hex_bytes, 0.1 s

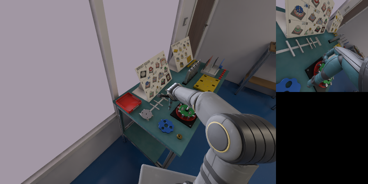R 219 539 473, 4 100 -4, 43 2 90, 74, tips 13 -12 103, 17 31 58, 4 119 95. Base. Camera 1482, 0 68 73, 100 0 0

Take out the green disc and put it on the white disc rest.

6FD8648138078007C510E80080080080280C7F7800800800800800800
